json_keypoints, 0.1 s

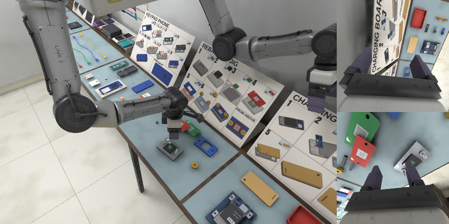R 276 -8 68, 0 0 -100, 79 -61 0, 58. L 617 274 329, 38 0 -93, 0 -100 0, 94. Base. Camera 683 -358 747, -54 43 -73, 62 79 0
{"right": {"points": [275.9, -7.9, 187.7, 244.9, 16.4, 67.8, 306.8, -31.7, 67.7]}, "left": {"points": [571.7, 273.4, 440.0, 616.8, 216.6, 328.7, 616.9, 330.6, 329.0]}, "base": [0.0, 0.0, 0.000]}

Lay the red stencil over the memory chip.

{"right": {"points": [273.1, -5.3, 187.1, 242.5, 19.4, 67.2, 303.6, -29.7, 67.1]}, "left": {"points": [571.6, 273.1, 440.1, 616.7, 216.3, 328.8, 616.9, 330.3, 329.1]}, "base": [-0.2, 0.0, 0.000]}
